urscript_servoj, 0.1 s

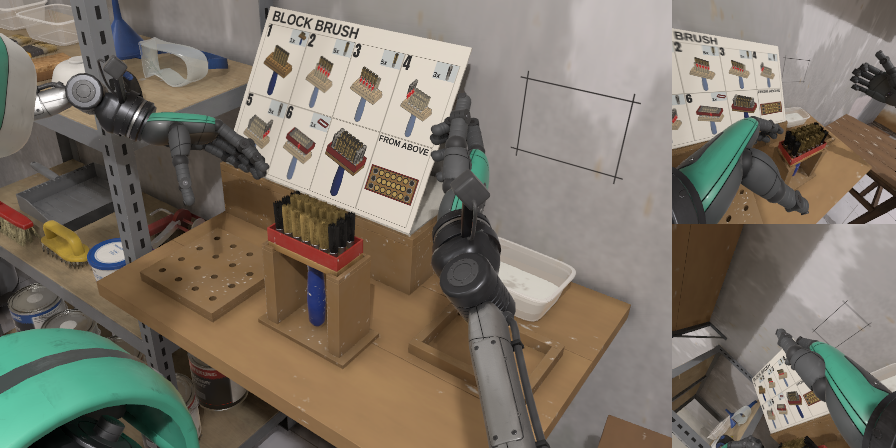R joints 48 61 -39 113 131 -2 23, 568 -115 359, 20 98 7, 95 -21 23, 0, tips 64 96 79, 23 80 105, 5 84 111, -13 78 106, -32 69 91. L joints 73 72 -61 110 113 -41 25, 518 151 246, -11 -74 -67, -97 23 -9, 96, tips 16 12 123, 21 -106 124, 4 -106 125, -13 -107 122, -29 -105 102. Torso joints 234. Base. Camera -33 -493 692, 66 54 -53, 63 -78 -1
servoj([0.8402, 1.0698, -0.6877, 1.9772, 2.2851, -0.0356, 0.4042]) # right
rq_move(255) # right
set_thumb([0.064, 0.096, 0.079]) # right
set_index([0.023, 0.080, 0.105]) # right
set_middle([0.005, 0.084, 0.111]) # right
set_ring([-0.013, 0.078, 0.106]) # right
set_little([-0.032, 0.069, 0.091]) # right
servoj([1.2727, 1.2599, -1.0606, 1.9117, 1.9724, -0.7209, 0.4417]) # left
rq_move(0) # left
set_thumb([0.016, 0.012, 0.123]) # left
set_index([0.021, -0.106, 0.124]) # left
set_middle([0.004, -0.106, 0.125]) # left
set_ring([-0.013, -0.107, 0.122]) # left
set_little([-0.029, -0.105, 0.102]) # left
set_torso([0.234])
set_base([0.000, 0.000, 0.0000])

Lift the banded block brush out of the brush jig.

servoj([0.7172, 0.9912, -0.5830, 1.9891, 2.3110, 0.0262, 0.4326]) # right
set_thumb([0.065, 0.096, 0.080]) # right
set_thumb([0.015, 0.012, 0.123]) # left
set_index([0.021, -0.106, 0.125]) # left
set_middle([0.004, -0.106, 0.126]) # left
